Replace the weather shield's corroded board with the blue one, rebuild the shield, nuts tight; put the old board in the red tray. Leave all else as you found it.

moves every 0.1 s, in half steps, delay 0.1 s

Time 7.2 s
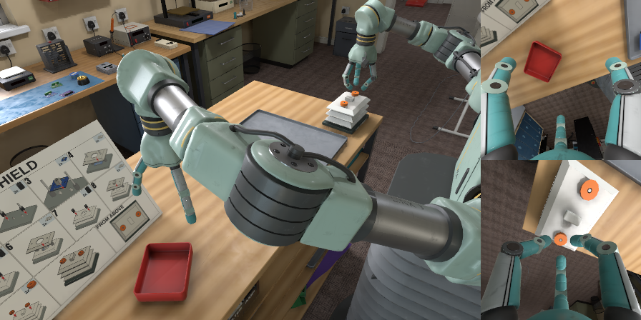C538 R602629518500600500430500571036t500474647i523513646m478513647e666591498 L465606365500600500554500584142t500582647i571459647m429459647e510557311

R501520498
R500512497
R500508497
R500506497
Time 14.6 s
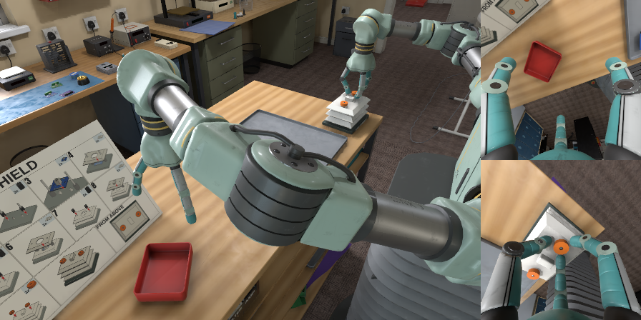C538 R602635518500600500580500440034t500475647i521513646m478512647e669586497 L465606365500600500554500584142t500582647i571459647m429459647e510557311

R503498497500644500500
R500498497500644500500
R500498497500644500500
R500496497500644500500
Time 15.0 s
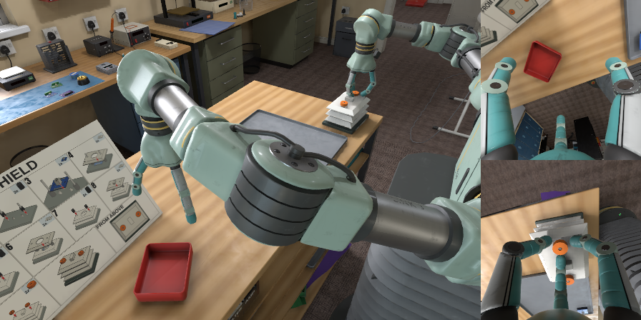C538 R602635518500600500494500400033t500475647i521513646m479512647e668589498 L465606365500600500554500584142t500582647i571459647m429459647e510557311

R500496497500644500500
R501498496500644500500
R500498497500644500500
R501498496500644500500e490506502
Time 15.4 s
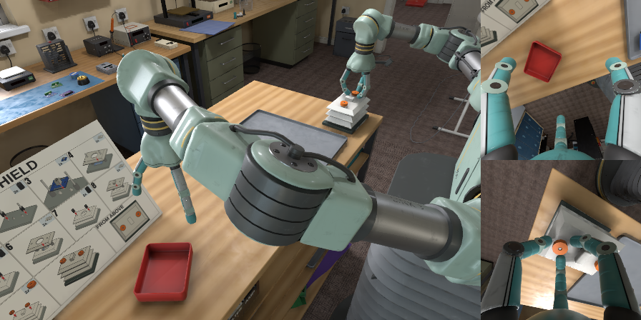C538 R602635518500600500426500433034t500475647i521513646m478512647e668591498 L465606365500600500554500584142t500582647i571459647m429459647e510557311

R500496497500636500500
R500496497500596500500
Ri501501501
R500498497500514500500
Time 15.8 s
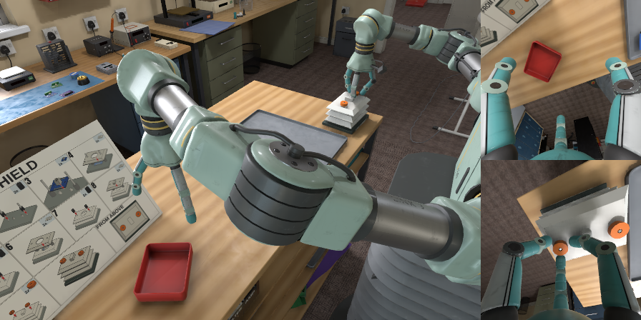C538 R602635518500600500401500510032t500475647i520511646m478512647e668592498 L465606365500600500554500584142t500582647i571459647m429459647e509557311

Ri502502502
hold
Rt500504500i498500501m504498500
R501498498501498498500t500505500i496499500m505498500
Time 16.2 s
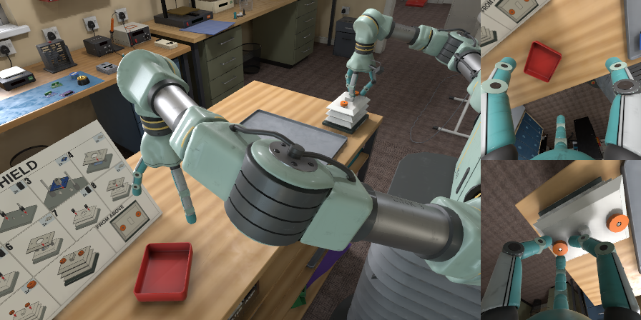C538 R602635518500600500401500513032t500475647i520511646m478512647e668592498 L465606365500600500554500584142t500582647i571459647m429459647e509557311

R501498498501496498500t500505500i495498500m505498500
R501498498500494500500t500505500i495498500m505497500
R503498497500494500500t500505500i496497500m505497500
R503498497500492500500t500501499i499499499m502499499
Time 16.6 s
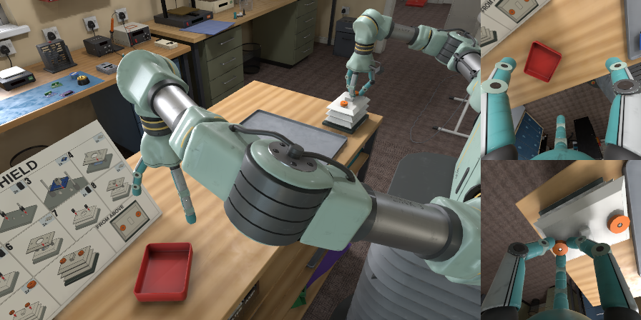C538 R602635518500600500401500511022t500481647i516509647m483510647e667592498 L464606365500600500554500584142t500582647i571459647m429459647e509557311

R501498496500482500500t500505497i494496496m507496496
R500498497500444500500t500508496i488493494m512493493
R500496497500400500500t500510495i486491492m515492491
R501496498500368500500i488492493m515493492
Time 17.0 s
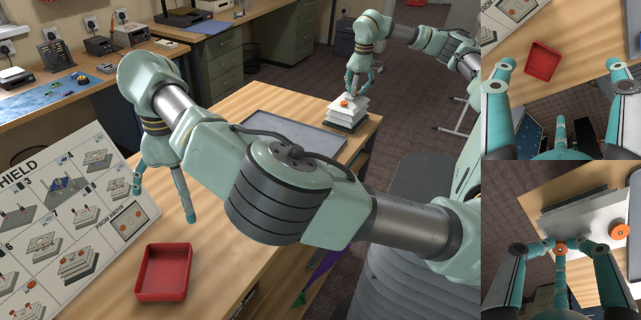C538 R602635518500600500400500490020t500482646i515509646m484509646e668592498 L465606365500600500554500584142t500582647i571459647m429459647e509557311

R501496498502356501500m514493493
R501496498502354501500
R500496497500352500500t500510496
R500496497500354500500
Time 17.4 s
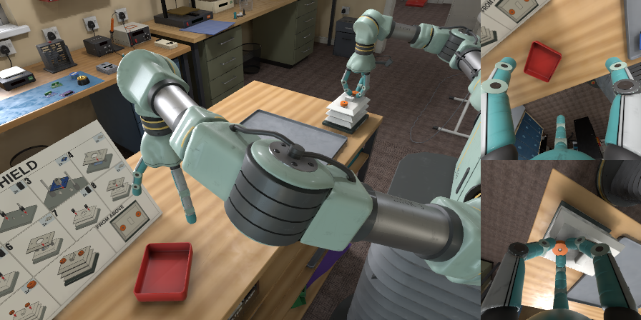C538 R602635518500600500452500412019t500482646i515509646m484509646e668589498 L465606365500600500554500584142t500582647i571459647m429459647e509557311

R500496497500354500500
R498496499500354500500
R498494499500352500500
R498496496500352500500
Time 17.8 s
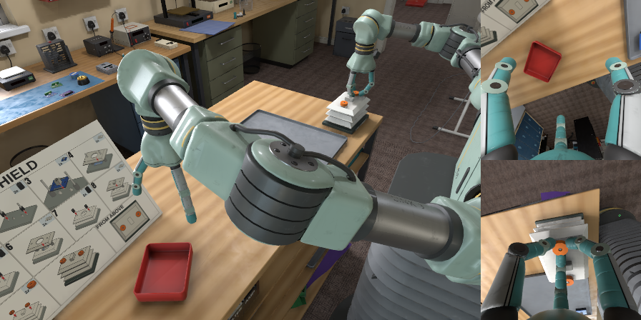C538 R602635518500600500528500404019t500482646i515509646m485509646e669588498 L465606365500600500554500584142t500582647i571459647m429459647e509557311

R498496496500354500500
R498496496500354500500
R500496494500354500500
R500496494500352500500
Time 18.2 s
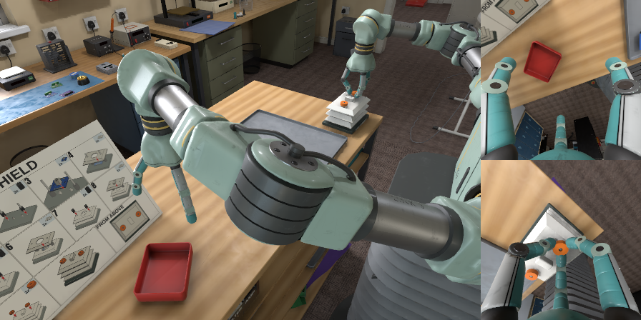C538 R602635518501600500592500462019t500482646i515509646m485510646e668586497 L465606365500600500554500584142t500582647i571459647m429459647e509557311

R500496494500352500500
R500496494500354500500
R500496494499354502500e496482499
R500496494500354500500
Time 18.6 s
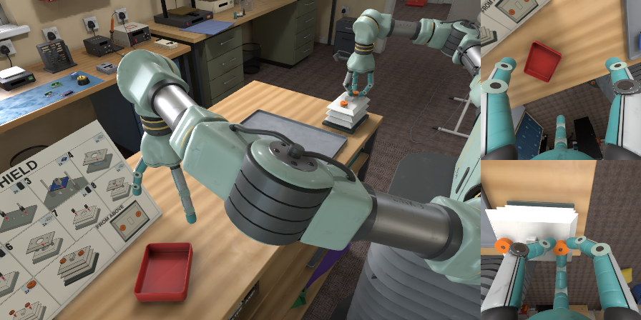C538 R602635518500600501587500549019t500483646i515509646m485510646e669584497 L465606365500600500554500584142t500582647i571459647m429459647e509557311

R500496494500354500500
R500496494500354500500
R500496494498362499500
R501496496498402499500
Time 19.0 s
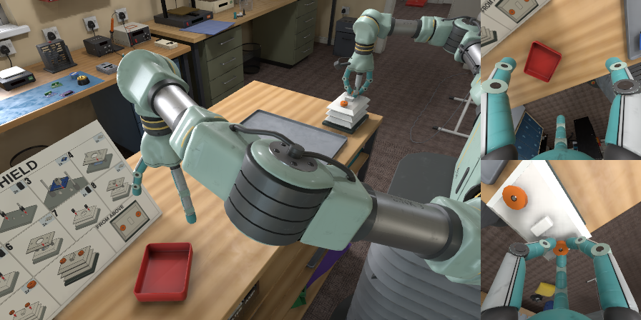C538 R602635518500600500517500599019t500483646i515509646m484510646e669582497 L465606365500600500554500584142t500582647i571459647m429459647e509557311

R501496496500450500500
hold
hold
hold
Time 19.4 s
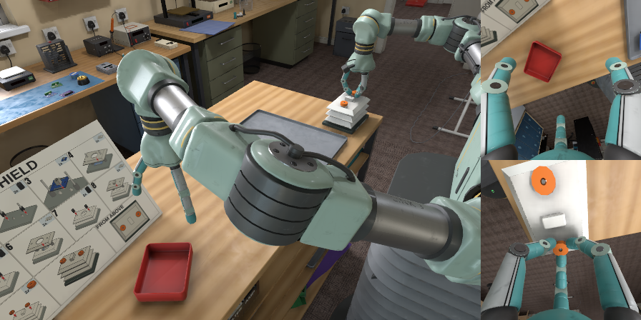C538 R602635518500600500485500599019t500483646i515509646m484510646e669581497 L465606365500600500554500584142t500582647i571459647m429459647e509557311

R501496496500516500500t500505498i493496497m507496497
R501496496500536500500t500501500i499500500m501500500
R501496496500576500500t500498500i501501500m499501500
R501496496500612500500t500497500i502501500m497500500
R501498498500636500500t500496500i503502500m496500500
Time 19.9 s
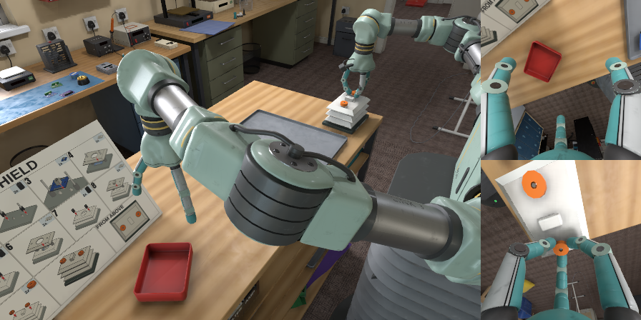C538 R602635518500600500505500600022t500482646i516510647m484512647e669581497 L465606365500600500554500584142t500582647i571459647m429459647e509557311

R501498498500644500500t500495500i504502499m496500499
R501496498500644500500i504502500m497501500
R503496497500644500500t500497500
R503496497500644500500
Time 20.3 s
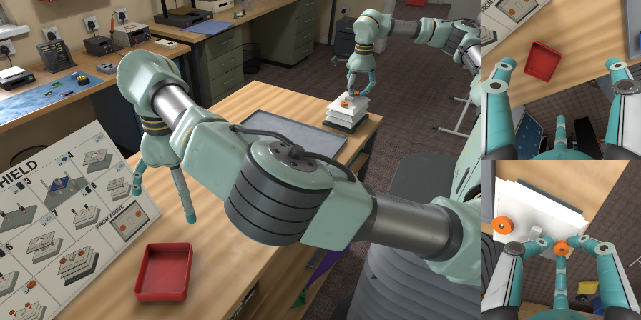C538 R602635518500600500584500554032t500476646i521512646m479512646e669584497 L465606365500600500554500584142t500582647i571459647m429459647e509557311

R503496497500644500500
R501496498500644500500
R501498498500644500500e490502502
R501498498500646500500
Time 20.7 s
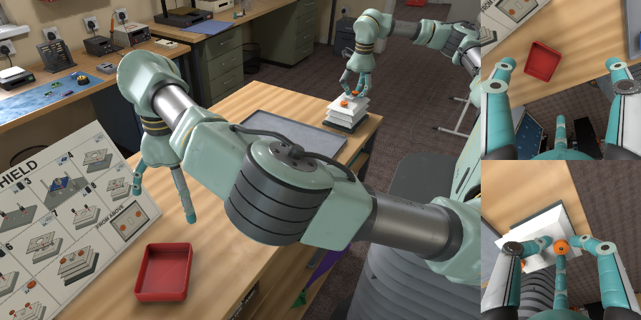C538 R602635518500600500598500480033t500475646i521512646m479512647e669586497 L465606365500600500554500584142t500582647i571459647m429459647e510557311

R500496497501644498500
R500496497500644500500
R500496497500644500500
R501498496500646500500
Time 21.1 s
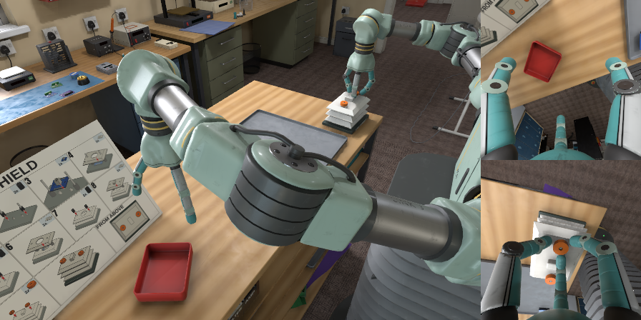C538 R602635518500600500536500407033t500475646i521512646m480512646e669587497 L465606365500600500554500584142t500582647i571459647m429459647e510557311

R501498496500644500500m498500500
R500498497500644500500
R500496497500644500500
R501496498500646500500
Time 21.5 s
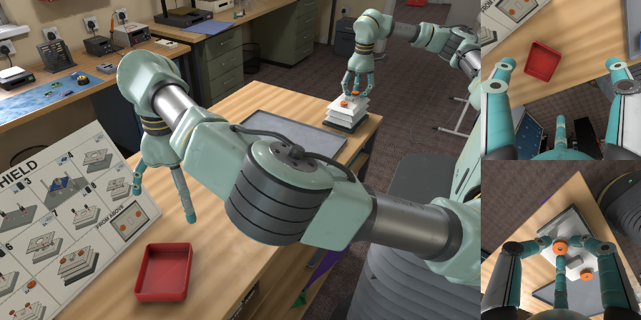C538 R601635518500600500451500413034t500475646i521512646m478512647e668590498 L464606365500600500554500584142t500582647i571459647m429459647e510557311

R501498496500644500500
R501498498500644500500
R501498496500644500500
R501496498500644500500
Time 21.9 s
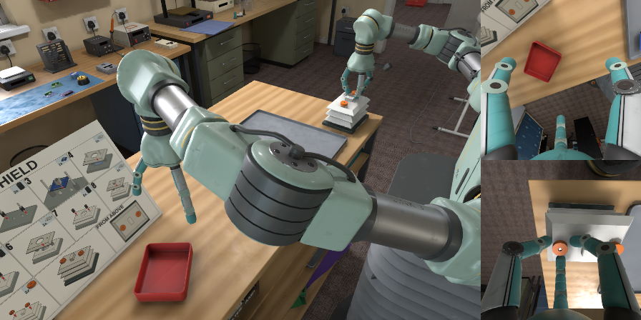C538 R602635518500600500404500472034t500475646i521512646m478512646e668591498 L465606365500600500554500584142t500582647i571459647m429459647e510557311

R500498497500636500500
R500498497500596500500
hold
R501496496500514500500
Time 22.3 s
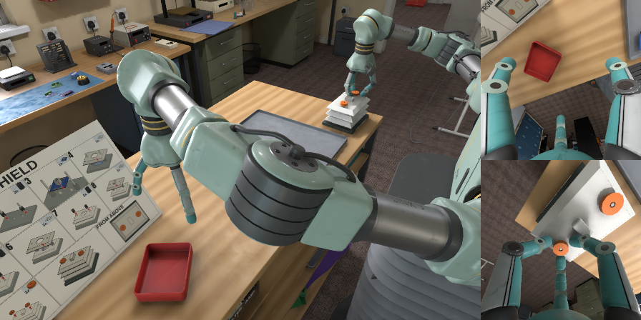C538 R602635518500600500413500550033t500475646i521512646m478512646e667594498 L465606365500600500554500584142t500582647i571459647m429459647e510557311

hold
hold
R501496498500498500500t500503500i497498500m504498500
R501498498500496500500t500504500i496498500
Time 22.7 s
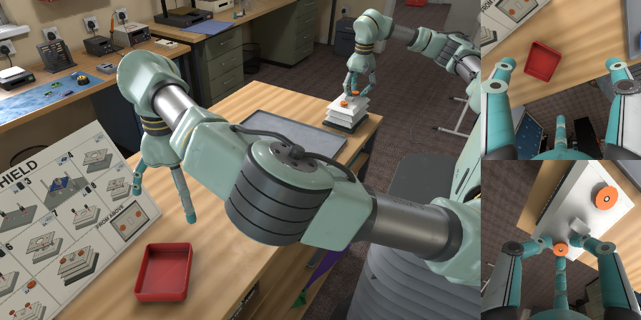C538 R602635518500600500417500555034t500475646i521512646m478512646e667594498 L465606365500600500554500584142t500582647i571459647m429459647e510557311

R501498498500494500500t500504500i496498500m504498500
R500498497500492500500t500504500i496498500m504498500
R500496497500492500500t500504500i496498500m504498500
R500496497500484500500t500504500i496498500m504498500
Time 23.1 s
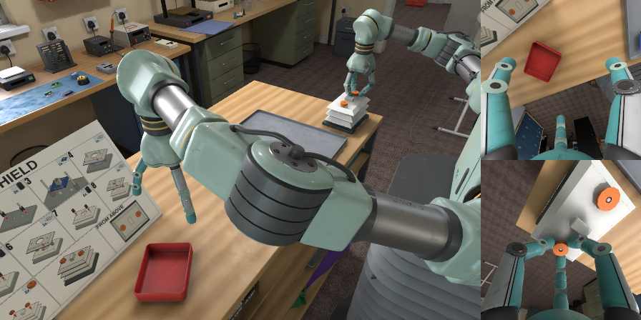C538 R602635518500600500414500552023t500481646i516510647m483510647e667594498 L465606365500600500554500584142t500582647i571459647m429459647e510557311

R500496497500444500500t500499500i496497500m500500499
R500496497500398500500t500503498i496497497m506497497
R500496497500366500500t500508496i491494494m511495494
R501496498502356501500t500512495i488492493m516492493
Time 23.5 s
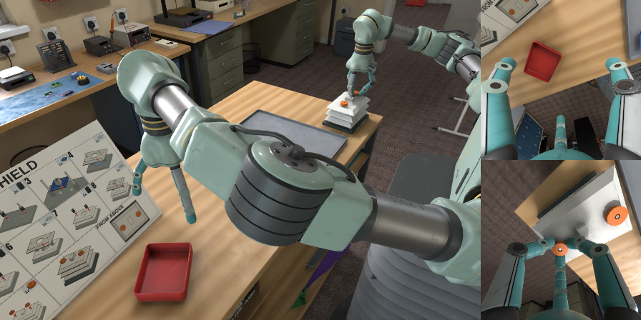C538 R601635518500600500400500505021t500481646i515508646m483509646e667592498 L465606365500600500554500584142t500582647i571459647m429459647e510557311

R500496497502354501500m515493493
R500496497502354501500i488494494m514493493
R500496497500354500500m513493493e498480499
R501496498500354500500
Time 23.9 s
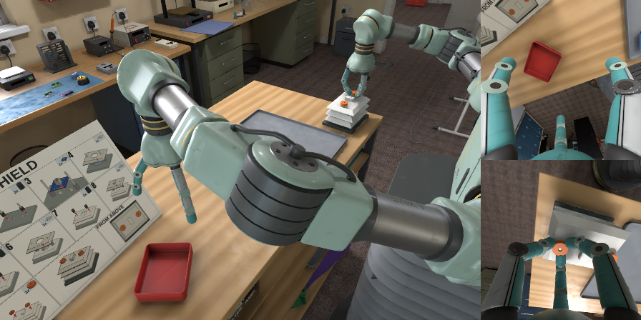C538 R602635518500600500426500433019t500481646i515507646m485509646e668591498 L465606365500600500554500584142t500582647i571459647m429459647e510557311

R500494497500352500500
R500496497500352500500
R500494497500354500500
R500496497500354500500
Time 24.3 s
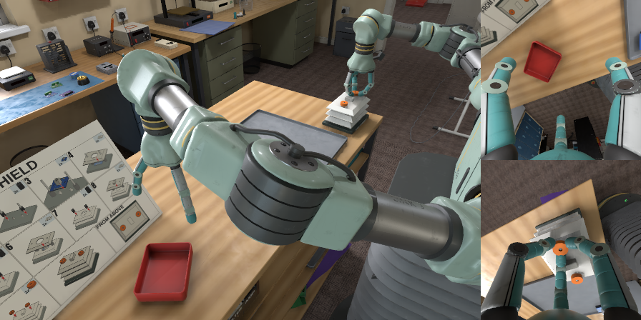C538 R602635518500600500506500400019t500482646i515508646m485509646e668588498 L465606365500600500554500584142t500582647i571459647m429459647e510557311

R498496496500354500500m512492493
R498496496502352501500
R500496494500354500500
R501496496500354500500
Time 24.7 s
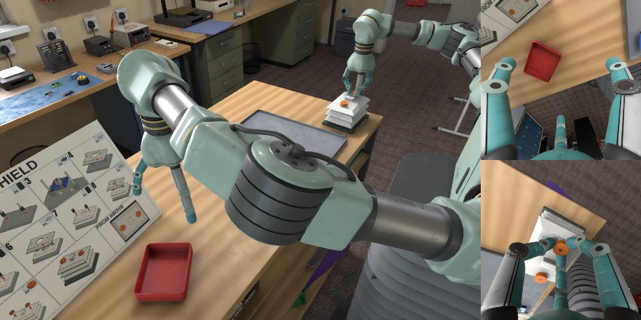C538 R602635518500600500582500443019t500482646i515508646m485509646e669586497 L465606365500600500554500584142t500582647i571459647m429459647e509557311

R501496496500354500500
R500496494500352500500
R501496496500352500500
R501496496500354500500i487494493m512491493
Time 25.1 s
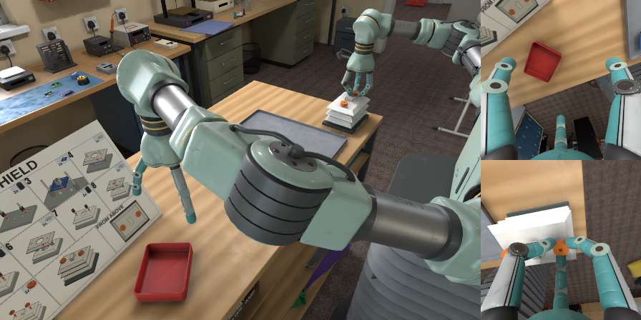C538 R602635518500600500592500539019t500482646i515508646m484509646e669584497 L465606365500600500554500584142t500582647i571459647m429459647e510557311

R501496496500354500500
R502496494500354500500
R501496496500354500500e493482499
R501496496500362500500
